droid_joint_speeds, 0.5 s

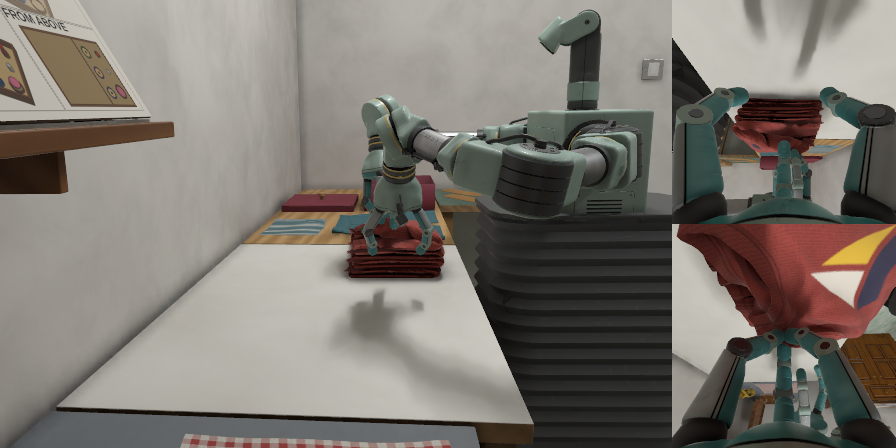R joints 89 18 -74 102 127 -105 -28, 462 36 131, 1 32 -95, -82 54 18, 2, tips 0 -8 147, 8 4 148, -9 5 149. L joints 86 57 -75 116 134 -94 -61, 437 186 114, 1 -44 -90, 86 47 -22, 89, tips 0 53 147, 45 -26 147, -46 -26 147. Torso joints 232. Base. Camera 494 1299 368, 5 -98 -20, -100 -5 -2

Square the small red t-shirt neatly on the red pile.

[0.11, -0.22, -0.17, -0.25, 0.08, -0.13, 0.04, 0.79, 0.000, 0.000, 0.000, 0.000, 0.000, 0.000, 0.000, 0.000, 0.000, 0.00, 0.00, 0.00, 0.00, 0.00, 0.00, 0.00, 0.37, 0.000, 0.000, 0.000, 0.000, 0.000, 0.000, 0.000, 0.000, 0.000, 0.000, 0.000, 0.000, 0.000]
